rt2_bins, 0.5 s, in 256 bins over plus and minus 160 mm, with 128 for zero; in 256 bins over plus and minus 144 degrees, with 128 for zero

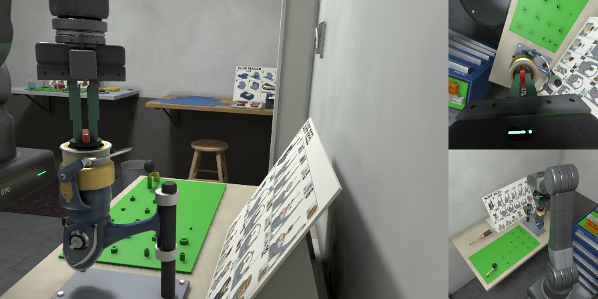R 475 -271 256, 0 0 -100, 86 50 0, 9. Base. Camera 747 -768 373, -13 96 -25, 99 15 5

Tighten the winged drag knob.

0 129 128 128 128 128 75 241 128 128 128
